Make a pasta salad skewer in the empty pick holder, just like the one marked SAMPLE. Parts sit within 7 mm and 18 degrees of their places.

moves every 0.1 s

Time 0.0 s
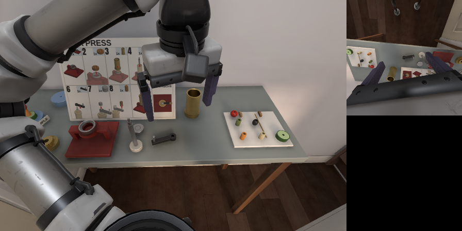C547 R503562308500600500406500466110e425548294

hold
hold
R500501500e499499500
Re498497500
Re497496500
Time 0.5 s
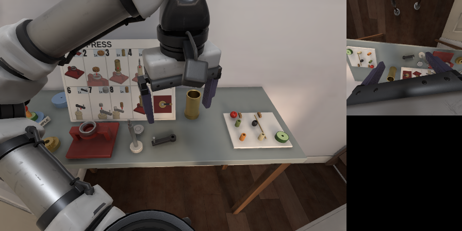C547 R503565308500600500406500466110e425549294

Re497495501
Re496494501
Re496493500
Re496493500
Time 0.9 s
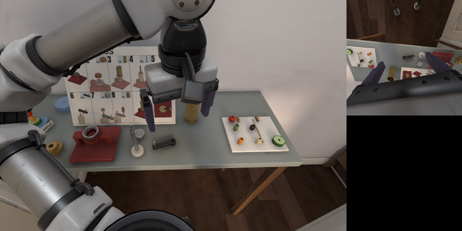C547 R503570308500600500406500466110e423552294

Re496493501
Re496492500
Re496493500
Re496493500
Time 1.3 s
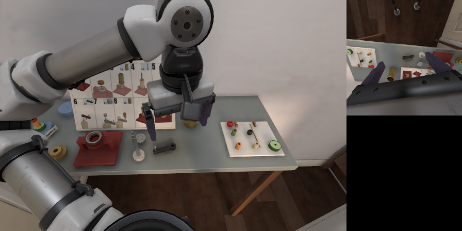C547 R503579308500600500406500466110e422557294

Re496492500
Re496491500
Re497492499
R500499500e498494500
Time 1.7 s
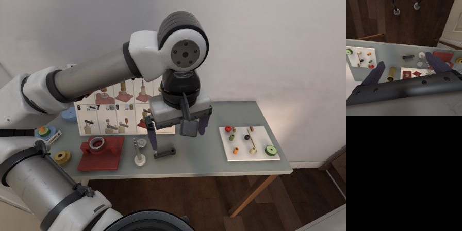C547 R503588308500600500406500466110e420563294

Re499497501
hold
hold
hold
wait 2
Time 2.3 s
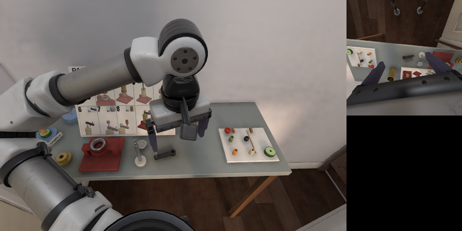C547 R503590308500600500406500466110e420564294

B506503500
B517509500
B531516500
B542521499
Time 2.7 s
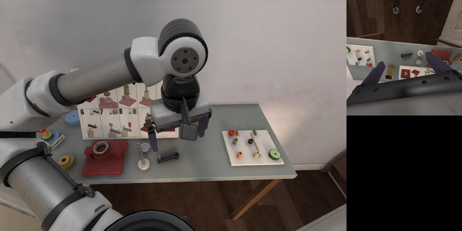C547 R503589308500600500406500466110e420564295

B550525499
B553526499
B552526500
B547524500
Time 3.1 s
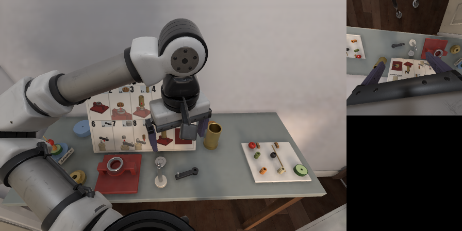C547 R503589308500600500406500466110e418564296

B540521500
B529515499
B516508499
hold
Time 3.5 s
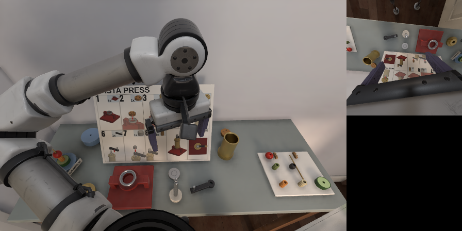C547 R503590308500600500406500466110e421564294

hold
hold
hold
hold
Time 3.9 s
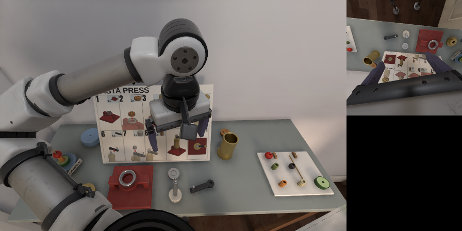C547 R503589308500600500406500466110e420564294

hold
hold
R502500500500498500500e500494498
R506500501500496500496e501483495
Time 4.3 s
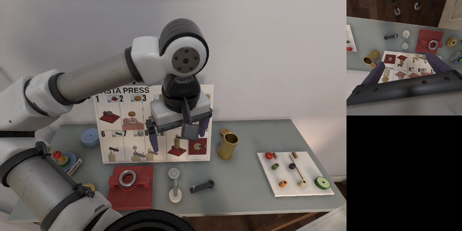C547 R504589308500600500407500464110e420563294

R511500501500492500500e503473493
R515501502500489500492e506468493
R519501502499486500500e511470500
R522501503499485499496e514476506
